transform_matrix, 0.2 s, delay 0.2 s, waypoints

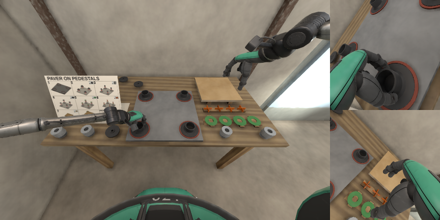R 511 -290 324, 0 0 -100, 98 18 0, 84, tips 15 -3 125, 24 96 126, 6 97 125, -10 40 66, -21 40 59. L 470 150 36, 0 0 -100, -84 55 0, 53, tips 16 -8 125, 24 -75 126, 6 -76 125, -10 -43 56, -22 -42 51. Base. Head 0 45. Camera 107 0 588, 66 0 -75, 0 -100 0
right matrix: -0.178 0.984 0.001 0.511 0.984 0.178 0.001 -0.290 0.000 0.001 -1.000 0.324; gripper: 0.084; thumb: 0.015 -0.003 0.125; index: 0.024 0.096 0.126; middle: 0.006 0.097 0.125; ring: -0.010 0.040 0.066; little: -0.021 0.040 0.059
left matrix: -0.550 -0.835 0.001 0.470 -0.835 0.550 0.000 0.150 -0.001 -0.001 -1.000 0.036; gripper: 0.053; thumb: 0.016 -0.008 0.125; index: 0.024 -0.075 0.126; middle: 0.006 -0.076 0.125; ring: -0.010 -0.043 0.056; little: -0.022 -0.042 0.051
base: 0.000 0.000 0.000
head: -0.001 0.785

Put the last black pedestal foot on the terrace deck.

right matrix: -0.190 0.982 0.000 0.512 0.982 0.190 0.004 -0.290 0.004 0.001 -1.000 0.324; thumb: 0.015 -0.003 0.124; index: 0.024 0.097 0.126; ring: -0.010 0.041 0.065
left matrix: -0.547 -0.837 -0.003 0.470 -0.837 0.547 0.001 0.150 0.001 0.003 -1.000 0.035; gripper: 0.066; thumb: 0.016 -0.001 0.125; index: 0.024 -0.086 0.126; middle: 0.006 -0.087 0.125; ring: -0.010 -0.041 0.059; little: -0.021 -0.040 0.053
base: 0.000 0.000 0.001
